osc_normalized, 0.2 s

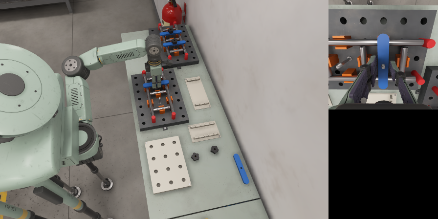R 576 335 86, 1 0 -100, 0 100 0, 30. Base. Camera 462 -431 1006, 11 54 -84, 98 -20 0

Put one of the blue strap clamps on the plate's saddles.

[0.000, 0.000, 0.000, 0.000, 0.000, 0.000, 0.40, 0.000, 0.000, 0.000]
